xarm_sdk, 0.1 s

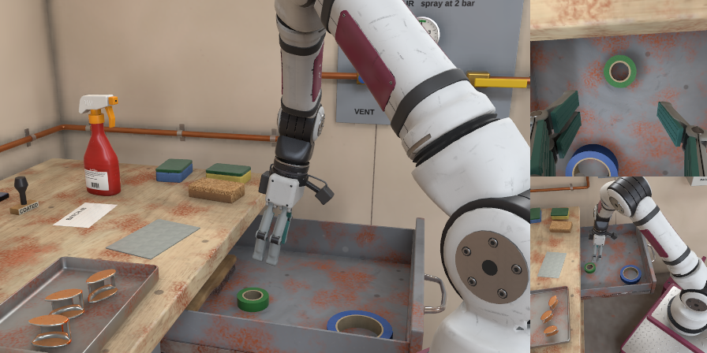R 245 -525 129, 16 -11 -98, -74 -67 -4, 88. Camera 729 300 571, -47 -83 -30, -87 49 -1
arm.set_servo_cartesian([245.4, -525.0, 129.0, -177.5, -10.9, -48.5])
arm.set_gripper_position(624)

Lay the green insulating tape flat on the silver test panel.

arm.set_servo_cartesian([259.3, -536.8, 120.3, -179.4, -9.9, -46.6])
